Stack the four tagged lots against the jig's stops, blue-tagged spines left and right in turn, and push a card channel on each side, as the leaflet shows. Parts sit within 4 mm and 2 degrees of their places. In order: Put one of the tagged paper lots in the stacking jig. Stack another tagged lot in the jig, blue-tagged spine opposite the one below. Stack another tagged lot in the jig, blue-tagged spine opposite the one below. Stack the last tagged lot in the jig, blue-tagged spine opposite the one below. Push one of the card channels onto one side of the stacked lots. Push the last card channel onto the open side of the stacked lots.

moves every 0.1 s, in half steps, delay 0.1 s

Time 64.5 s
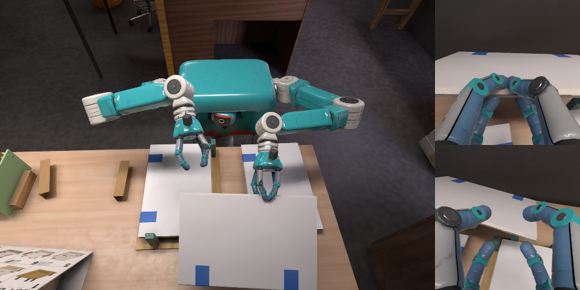C555 R489646334518548414424562519050t500468623i531500622m500531622r469500622e410648390 L538663319496534406427434479013t500506622i506500623m500480620r478500621e611652390

R570528479500518500500t500499500 L485494491495486503500t501469468i460503449m503528485r534506479
R548546476500508500500 Lt501469468i460503449m503528485r533506479
R533552476 L498494505493500503500t501469468i460503449m503527486r533506479
R525544482 Lt501468468i460503448m503527486r533507479
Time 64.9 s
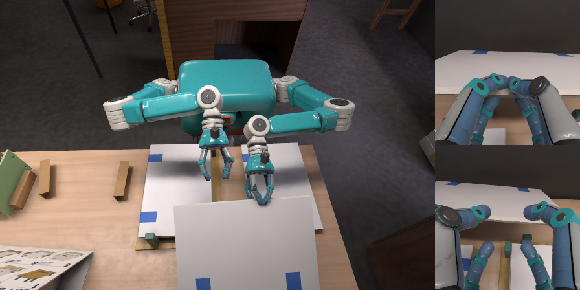C555 R502654328507549413426561528052t500467623i532500623m500532623r467500623e428646383 L535663317504533406430434474013t500506622i506500623m500480620r478500621e602651387

R514524491 L502492504493500503500t501468467i460503448m503527486r533507479
L499492503492500502500t501468467i460503447m503527486r533507479
Lt501468467i460503447m504526487r533507480
Lt501468467i460503447m504526487r533507480
